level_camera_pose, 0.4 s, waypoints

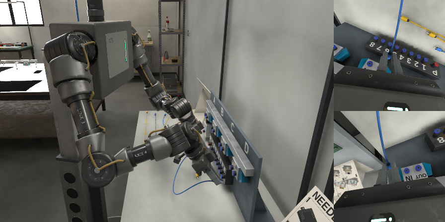R 176 549 732, 59 80 -9, 15 0 99, 12. L 169 570 1003, 52 83 -19, -4 25 97, 12. Base. Camera 731, 0 37 93, 100 0 0
R544637433559580491515500599012 L542642501552583481496525597012 B500500500

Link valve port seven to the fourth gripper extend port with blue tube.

R547635450560580501499500600000 L546659489552580471497536593000
